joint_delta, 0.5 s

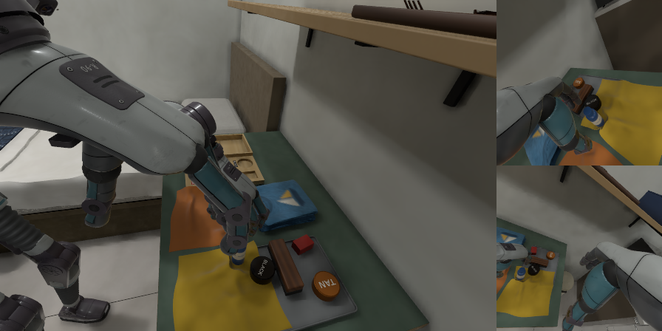R joints 86 53 -57 122 -126 92 -122, 665 -196 394, 0 0 -100, 100 0 0, 119, tips 21 -14 152, 30 130 154, 6 130 155. L joints 51 20 -38 104 20 -84 27, 725 29 140, 0 2 -100, -96 26 0, 81, tips 22 -8 153, 33 -109 155, 9 -110 154. Torso joints 515. Base. Camera 748 -351 590, 0 81 -59, 99 6 8

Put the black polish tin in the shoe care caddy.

R500500500500500499500500t500500500i500500500 L580503482363740605193504t499503500i501500500m500499500 B500500500
